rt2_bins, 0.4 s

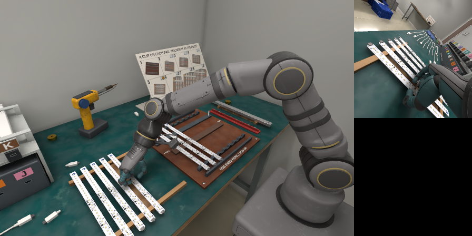R 417 348 3, 0 0 -100, -1 100 0, 10, tips 14 23 91, 14 55 92, 6 37 62. Base. Camera 61 520 450, 62 -59 -52, -68 -74 2

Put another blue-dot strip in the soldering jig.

0 128 128 128 128 128 128 237 128 132 128 129 124 128 128 128 128 128 128 128
